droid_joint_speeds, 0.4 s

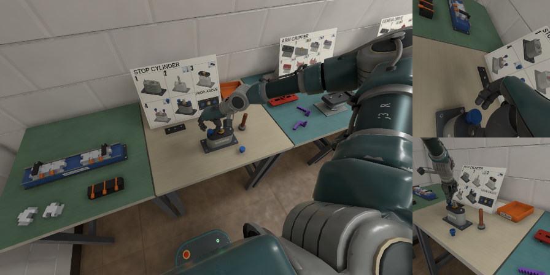R joints 110 56 -141 106 103 -18 -16, 513 -188 129, 0 -1 -100, 64 77 -1, 34, tips 15 23 124, 24 71 125, 6 71 125, -10 40 66, -22 39 59. Torso joints 810. Base. Head -20 55. Camera 122 -29 670, 54 -19 -82, -34 -94 0

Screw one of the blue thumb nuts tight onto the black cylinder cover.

[-0.61, 0.15, 0.88, -0.28, 0.54, -0.71, -1.28, 0.65, 0.000, 0.000, 0.000, 0.000, 0.000, 0.000, 0.000, 0.000, 0.000, 0.000, 0.000, 0.000, 0.000, 0.000, 0.000, -0.005, 0.000, 0.000, 0.000, 0.00, 0.00]
